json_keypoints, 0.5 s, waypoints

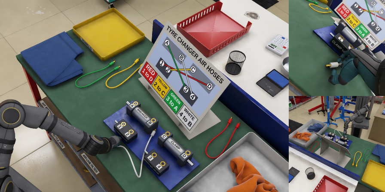R 496 -151 4, 2 8 -100, 97 -23 0, 15, tips 14 21 90, 15 59 92, 5 37 61. Base. Camera -29 -636 1315, 51 33 -80, 58 -81 4
{"arm": {"points": [494.5, -160.8, 123.2, 479.5, -146.6, 3.7, 513.4, -154.6, 3.6], "thumb": [13.8, 20.8, 90.2], "index": [15.0, 59.5, 91.8], "middle": [5.3, 36.9, 60.7]}, "base": [0.0, 0.0, 0.000]}

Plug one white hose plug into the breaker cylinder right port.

{"arm": {"points": [494.0, -160.9, 178.1, 477.7, -146.5, 58.6, 514.0, -155.0, 58.5], "thumb": [13.7, 19.6, 90.2], "index": [13.3, 59.9, 91.8], "middle": [5.3, 36.9, 62.7]}}
